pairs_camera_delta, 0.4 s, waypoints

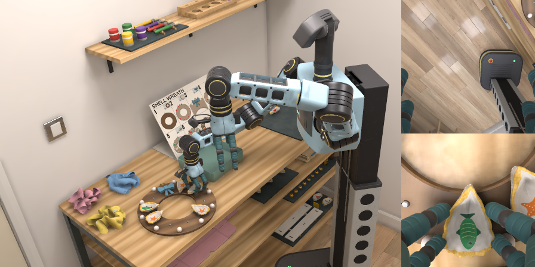R -22 231 1919, 11 84 53, -67 -33 66, 31, tips 19 -24 130, 19 24 130, -19 31 131, -19 -31 131. L 69 54 1265, 10 84 53, -9 -52 85, 112, tips 19 66 131, 19 -66 131, -19 -66 131, -19 66 131. Base. Camera 1242, -10 -84 -53

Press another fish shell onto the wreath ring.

R: position x=+1 y=+7 z=+4 rotation rx=+0.0 ry=-0.2 rz=+0.0 grip=-15 thumb thumb_x=+0 thumb_y=+6 thumb_z=-1 index index_x=-1 index_y=-11 index_z=-4 middle middle_x=+0 middle_y=-19 middle_z=-4 ring ring_x=+0 ring_y=+20 ring_z=-5 | L: position x=+0 y=+0 z=+1 rotation rx=-0.1 ry=+0.0 rz=+0.0 | base forward=+0 left=+0 turn_left=+0.0
